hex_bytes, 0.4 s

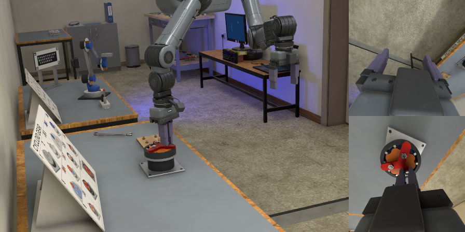R -62 535 1516, 1 100 0, 66 0 75, 12. L 377 408 1705, 0 100 0, -84 0 -54, 94. Base. Camera 1488, -2 28 96, 100 7 0

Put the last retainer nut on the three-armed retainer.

801800820800800800B6B800800800800800800000800800800
